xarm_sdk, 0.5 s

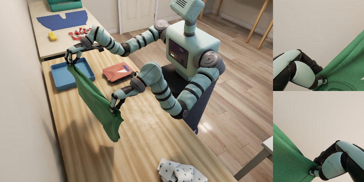R 731 -82 353, 50 10 -86, 85 17 51, 1, tips 13 28 105, 18 41 105, 3 42 107. L 658 289 350, 49 10 -86, -85 -17 -50, 0, tips 12 -29 105, 18 -41 105, 3 -42 106. Base. Camera 784 691 851, -35 -63 -69, -88 48 1
right.set_servo_cartesian([731.2, -82.2, 352.5, 149.5, -0.2, 101.3])
right.set_gripper_position(10)
right.move_thumb(12.8, 28.2, 105.0)
right.move_index(18.1, 41.2, 105.2)
right.move_middle(2.8, 42.3, 106.8)
left.set_servo_cartesian([657.8, 289.1, 350.1, -149.9, 0.1, -78.7])
left.set_gripper_position(0)
left.move_thumb(12.0, -29.3, 104.7)
left.move_index(17.9, -41.5, 105.3)
left.move_middle(2.7, -42.4, 105.6)
base.move(0.0, 0.0, 0.0)

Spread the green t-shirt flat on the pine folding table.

right.set_servo_cartesian([708.3, -84.0, 326.7, 149.5, -0.2, 101.7])
right.set_gripper_position(0)
right.move_thumb(19.2, 72.3, 77.0)
right.move_index(12.9, 12.7, 86.0)
right.move_middle(4.8, 24.9, 95.7)
left.set_servo_cartesian([628.1, 286.2, 325.0, -149.8, 0.1, -78.0])
left.move_thumb(19.2, -71.9, 77.8)
left.move_index(14.0, -12.3, 86.2)
left.move_middle(5.2, -26.5, 95.7)
